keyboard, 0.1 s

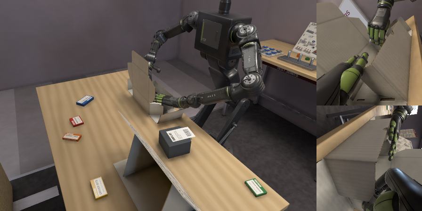R -98 679 1279, -62 71 -33, 46 -2 -89, 0, tips 15 40 124, 19 52 125, 5 52 124, -12 53 121, -28 50 110. L 47 713 1090, -43 88 22, 76 48 -44, 28, tips 55 -106 72, 27 -143 97, 4 -154 102, -18 -145 97, -40 -122 85. Base. Camera 729, 2 53 85, 100 -3 0

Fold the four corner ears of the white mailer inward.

R> r1 L> a2 r7 w1 i1 z3
